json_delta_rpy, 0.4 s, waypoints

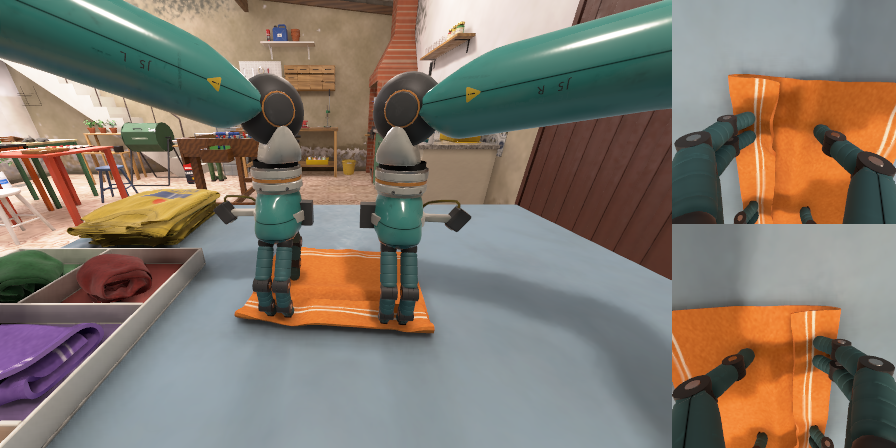R 471 -76 20, -5 0 -100, -100 8 5, 64, tips 0 -42 145, 12 40 146, -12 40 146. L 484 71 21, -5 0 -100, 100 -8 -5, 64, tips 0 42 145, 12 -39 147, -12 -40 147. Base. Head 0 24. Camera 200 0 250, 91 0 -41, 0 -100 0

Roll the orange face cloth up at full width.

{"right": {"position": {"x": 1.8, "y": 0.0, "z": -1.1}, "rotation": {"roll": 0.0, "pitch": -0.5, "yaw": 0.0}, "grip": 0.72, "thumb": {"thumb_x": 0.0, "thumb_y": -13.6, "thumb_z": -0.6}, "index": {"index_x": 0.0, "index_y": 15.1, "index_z": 0.1}, "middle": {"middle_x": 0.0, "middle_y": 14.7, "middle_z": 0.1}}, "left": {"position": {"x": 1.3, "y": 0.0, "z": -2.2}, "rotation": {"roll": 0.0, "pitch": -0.5, "yaw": 0.0}, "grip": 0.78, "thumb": {"thumb_x": 0.0, "thumb_y": 17.9, "thumb_z": -1.1}, "index": {"index_x": 0.0, "index_y": -19.4, "index_z": -1.4}, "middle": {"middle_x": 0.0, "middle_y": -19.0, "middle_z": -1.4}}, "base": {"forward": 0.0, "left": -0.1, "turn_left": 0.0}}
